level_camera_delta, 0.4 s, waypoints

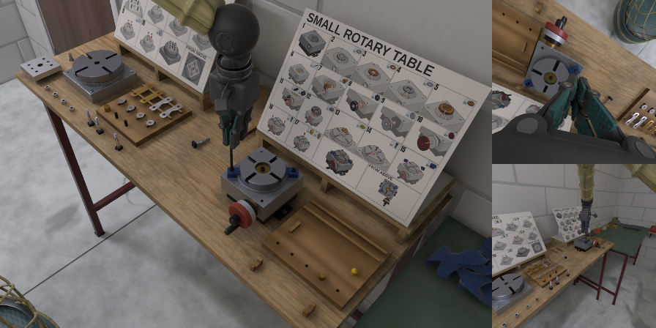R -21 609 681, 0 100 0, -84 0 54, 4. Base. Camera 1650, 0 71 70, 100 0 0

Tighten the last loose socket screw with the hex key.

R503500496500535500496
